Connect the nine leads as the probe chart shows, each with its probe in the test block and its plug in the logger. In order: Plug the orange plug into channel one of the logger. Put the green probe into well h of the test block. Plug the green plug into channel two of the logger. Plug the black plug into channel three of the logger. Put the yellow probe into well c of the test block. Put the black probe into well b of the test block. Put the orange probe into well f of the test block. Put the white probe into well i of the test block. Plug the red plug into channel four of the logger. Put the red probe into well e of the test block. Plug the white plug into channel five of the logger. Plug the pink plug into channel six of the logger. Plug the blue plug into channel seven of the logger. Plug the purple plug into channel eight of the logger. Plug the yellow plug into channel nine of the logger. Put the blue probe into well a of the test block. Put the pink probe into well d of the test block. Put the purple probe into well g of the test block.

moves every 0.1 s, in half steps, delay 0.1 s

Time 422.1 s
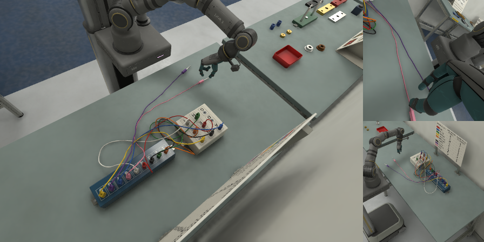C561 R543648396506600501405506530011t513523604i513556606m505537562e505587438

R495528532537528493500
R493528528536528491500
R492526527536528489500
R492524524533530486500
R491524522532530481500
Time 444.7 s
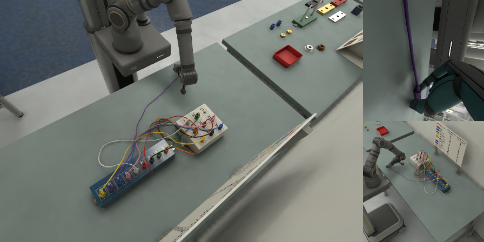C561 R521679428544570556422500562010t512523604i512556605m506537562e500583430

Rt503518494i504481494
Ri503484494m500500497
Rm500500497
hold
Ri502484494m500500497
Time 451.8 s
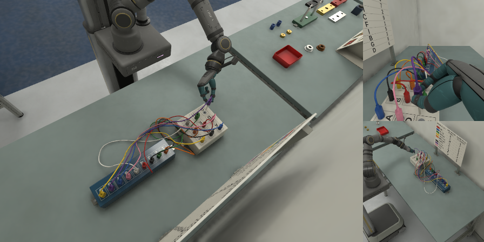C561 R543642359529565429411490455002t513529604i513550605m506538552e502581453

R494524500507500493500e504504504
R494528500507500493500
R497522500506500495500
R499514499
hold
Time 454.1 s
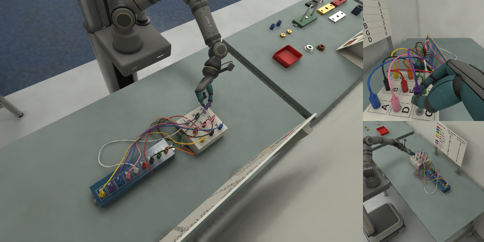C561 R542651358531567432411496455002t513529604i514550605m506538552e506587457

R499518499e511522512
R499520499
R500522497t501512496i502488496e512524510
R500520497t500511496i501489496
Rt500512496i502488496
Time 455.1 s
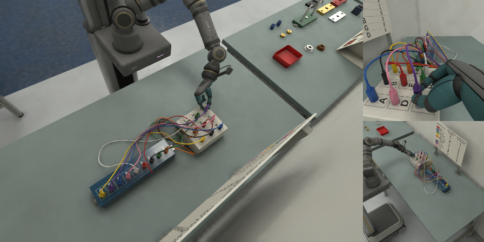C561 R542656358532566432411496454001t514530604i516550605m506538552e508592459

hold
R500506497t502527486i505473485
R500514497t502528486i505472485e505516506
R500520497
R500524497i505472484e511528509
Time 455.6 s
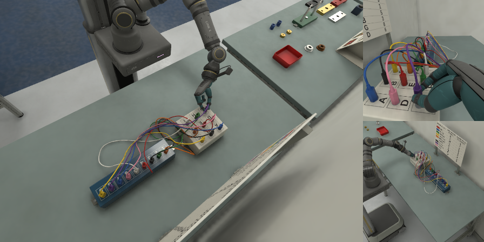C561 R542656358532566432411496455001t514530604i514549605m506538552e509593459

R500524497
R500522497
R500518497e505520506
hold
hold
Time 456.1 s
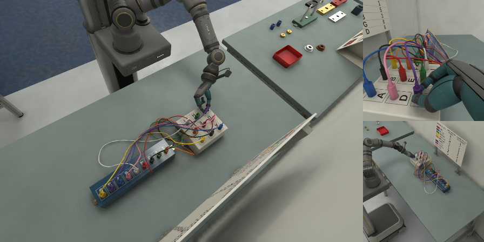C561 R542659358532566432411496455000t514531604i514549605m506538552e510597461

hold
hold
R502504496
R502500496t501522490i503478489
R502498496t500508497i501492497e503504503
R502500496t500499500i500501500
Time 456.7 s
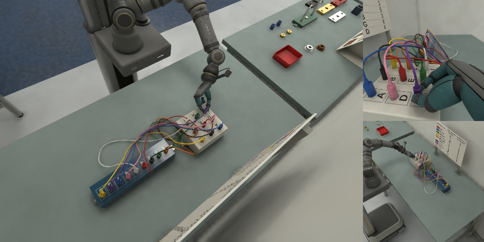C561 R542659358532566432411496455001t514530604i514550605m506538552e510597461

Ri500501500
Rt501498500i500501500
Rt500498500i500501500
Rt500494500i500504500m500500502
Rt499494501i499505500m500499505
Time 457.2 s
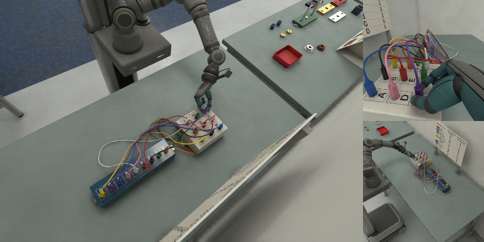C561 R543659358531567432411496454006t514527604i514554605m506538553e510598461

Ri499503500
Rm499500505
R497498500m499500505
R497492506m500500502
R494482514m500500502e491492519
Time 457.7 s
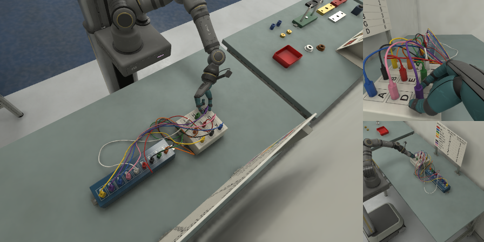C561 R543659358531567432411496454012t513522605i513557605m505537560e510597462

R488468525m500500502
R483458535e477478543
R479452542
R479452545m500500501
R482460539
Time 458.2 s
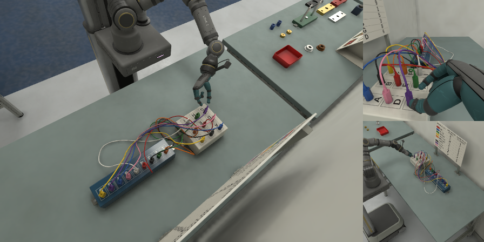C561 R540651366532566432411496454012t513522605i513557605m505537562e505592469

R486468529
R491480517
hold
hold
hold
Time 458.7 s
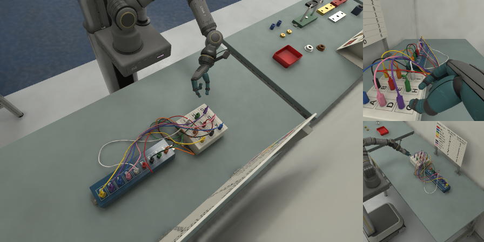C561 R538647370532567432411496454012t513522605i513557605m505537562e502589473

R497488503503500500500t500499500i500501500
R494476508506502500500t500498500i500502500
R491458519511504500500
R488446528515506502500t500498500i500502500
R486436532517508501500t500498500i500502500
R485432531518508502500i499502500
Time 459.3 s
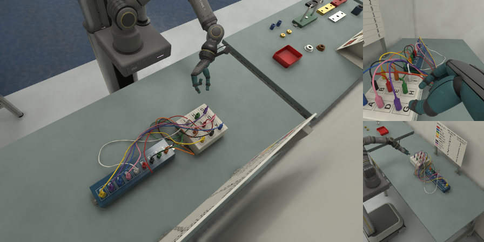C561 R537640373530571436410498456016t513520605i513559605m505537562e497582473

R485432531517508503500t500493500i499507500
R486434532518508505500t500498500i500502500
R487434534517508506500t500494500i500506500
R487436534517510506500t500498500i500501500
R486434532515510508500t500493500i500506500
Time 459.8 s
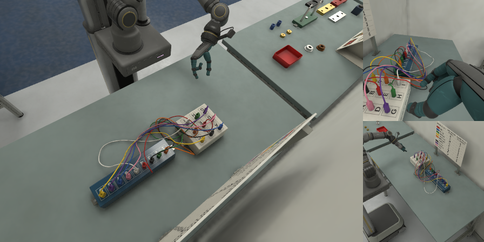C561 R534627381525579443408501461024t513514605i513565606m505537562e489573471

R486436532515508508500t500498500i500501500
R488446528514508506500t500494500i500506500
R491458522511506503500t500490500i500510500
R495476513t500485500i500515500
Rt500483498i500516498
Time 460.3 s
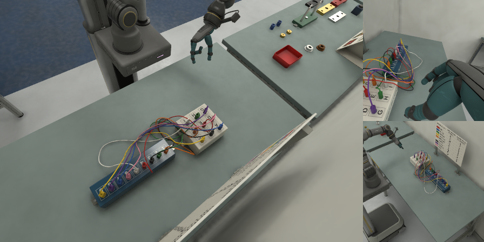C561 R531616387519585450406501466039t512504605i513575606m505537562e485570470

Rt500488498i500511498
hold
hold
hold
hold
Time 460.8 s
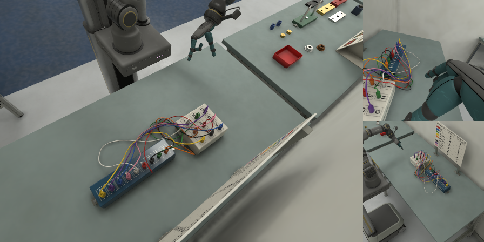C561 R531615388518585451406501467061t512490603i513589604m505537562e485570470

hold
hold
hold
hold
hold
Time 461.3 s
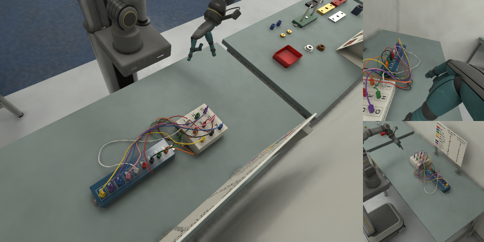C561 R531615388518585451406501467061t512490603i513589604m505537562e485570470

done
